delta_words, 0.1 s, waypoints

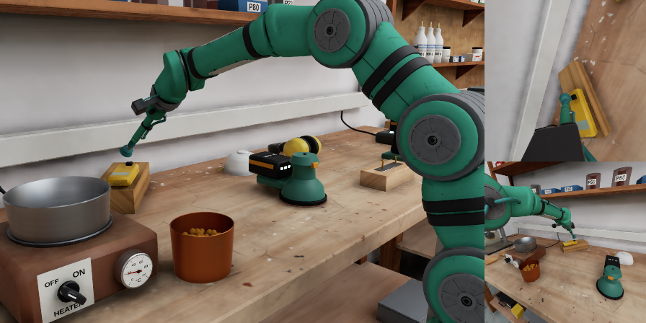R -290 256 1070, -55 68 48, 74 67 -9, 40. Camera 1276, 0 25 97, 100 -1 0

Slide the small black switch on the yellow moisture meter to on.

R down 4 away 7 tipaway 3 cw 2 tipleft 5
